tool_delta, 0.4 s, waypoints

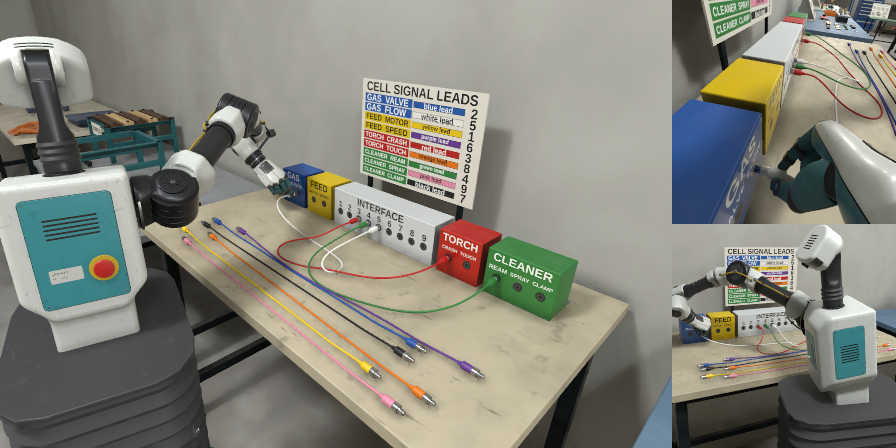R -156 529 1402, 40 87 29, 59 0 -81, 0, tips 16 39 124, 15 62 125, 7 45 63, -10 43 56, -22 42 51. Base. Camera 587, 0 42 91, 100 -1 0

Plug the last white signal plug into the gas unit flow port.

R503503505501500498500t505530484i506468484m500500500r500500500l500500500 B500500500
